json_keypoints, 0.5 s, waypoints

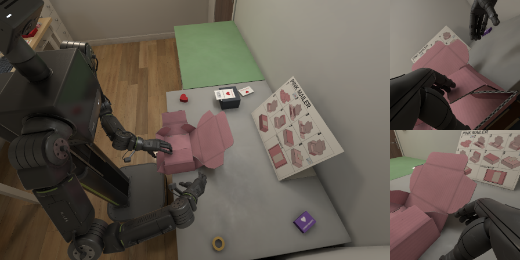R 441 -219 113, -26 61 -75, 94 35 -4, 80, tips 13 -7 104, 18 86 105, 3 85 105, -11 86 102, -23 85 87. L 320 -64 72, 39 -6 -92, -92 7 -39, 80, tips 12 7 104, 17 -85 105, 3 -85 105, -11 -86 102, -23 -85 87. Base. Camera 443 -480 867, 6 56 -83, 99 -14 -3
{"right": {"points": [473.0, -292.0, 202.5, 394.8, -236.2, 114.9, 488.1, -201.2, 110.8], "thumb": [12.6, -7.0, 104.3], "index": [17.7, 85.7, 105.1], "middle": [3.2, 84.9, 105.3], "ring": [-10.8, 85.9, 102.2], "little": [-23.1, 85.0, 87.3]}, "left": {"points": [274.0, -57.0, 182.5, 274.5, -60.0, 52.6, 366.0, -67.3, 91.3], "thumb": [12.5, 6.9, 104.4], "index": [17.5, -85.3, 105.5], "middle": [3.2, -85.4, 105.5], "ring": [-10.9, -86.0, 101.9], "little": [-23.4, -84.8, 87.5]}, "base": [0.0, 0.0, 0.000]}

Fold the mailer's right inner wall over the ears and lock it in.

{"right": {"points": [534.5, -341.0, 107.1, 447.0, -261.8, 53.0, 539.3, -225.5, 47.9], "thumb": [12.6, -7.1, 104.4], "index": [17.6, 85.7, 105.1], "middle": [3.3, 85.1, 105.3], "ring": [-10.8, 85.6, 102.6], "little": [-23.0, 84.5, 87.5]}, "left": {"points": [274.4, -56.8, 181.9, 275.0, -60.0, 52.2, 365.8, -67.1, 90.3], "thumb": [12.5, 7.0, 104.6], "index": [17.4, -85.3, 105.5], "middle": [2.7, -83.9, 105.9], "ring": [-10.8, -85.8, 102.1], "little": [-23.6, -85.1, 87.0]}, "base": [-0.1, 0.1, 0.000]}
